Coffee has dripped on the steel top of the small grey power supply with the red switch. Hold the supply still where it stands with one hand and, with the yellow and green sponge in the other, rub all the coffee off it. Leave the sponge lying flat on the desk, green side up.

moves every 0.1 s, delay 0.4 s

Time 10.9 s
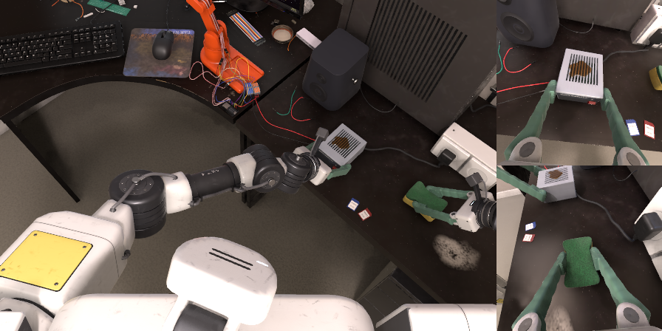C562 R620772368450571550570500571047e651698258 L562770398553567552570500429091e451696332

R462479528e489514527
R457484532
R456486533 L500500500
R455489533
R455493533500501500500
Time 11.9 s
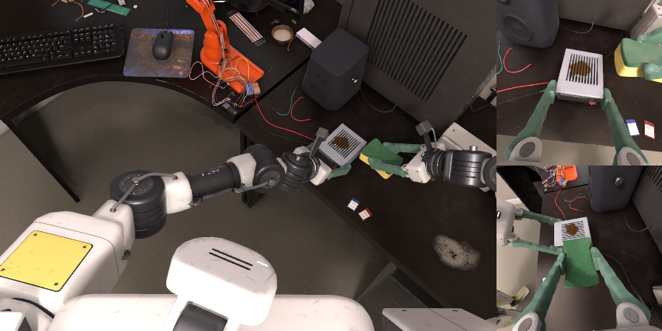C562 R589754391450571550571500571047e642705281 L562770398553567552570500429091e451696332

R483502512
R493501505
hold
hold
R500500500
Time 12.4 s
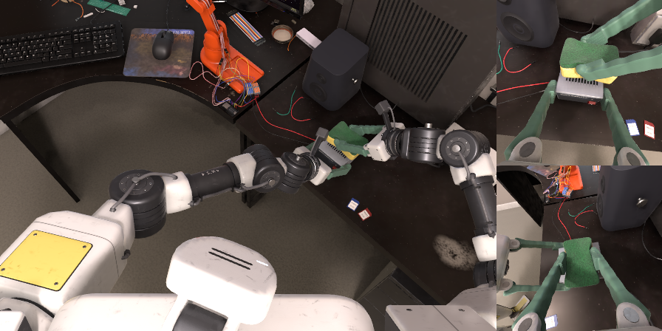C562 R568756406450571550571500571047e628711298 L562770398553567552570500429091e451696332

hold
R500502500
R501507500
R501510500
R500511500
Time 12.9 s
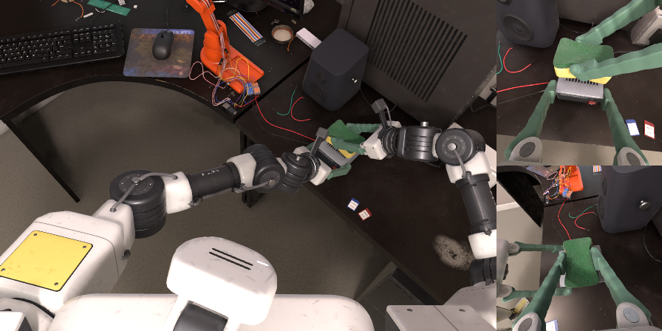C562 R567756407450571550571500571047e626711299 L562770398553567552570500429091e451696332

R495508502
R488505506
R488503509
R498503511
R510503505 L500500500
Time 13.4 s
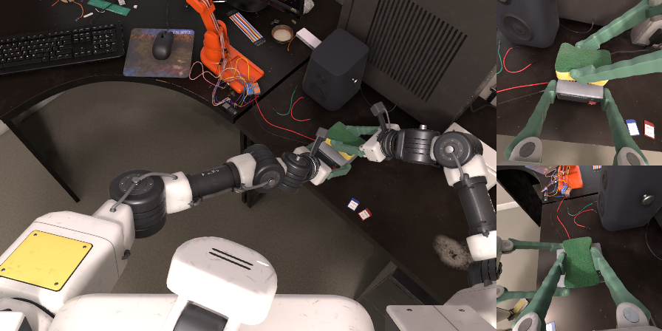C562 R567759407450571550571500571047e626712298 L562770398553567552570500429091e451696332

R519502494
R520502484
R513502479
R501502483
R489503493
